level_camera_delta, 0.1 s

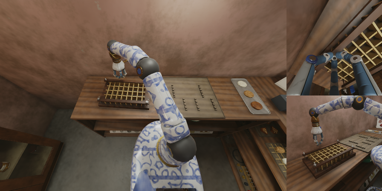R -181 602 577, 0 100 0, 14 0 -99, 11, tips 0 -12 146, 11 6 146, -13 8 146. Base. Head 0 57. Camera 728, 0 84 54, 100 0 0

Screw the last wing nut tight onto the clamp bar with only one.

R498501500500500500489t500512494i485491491m516490491 B500527500 E500500
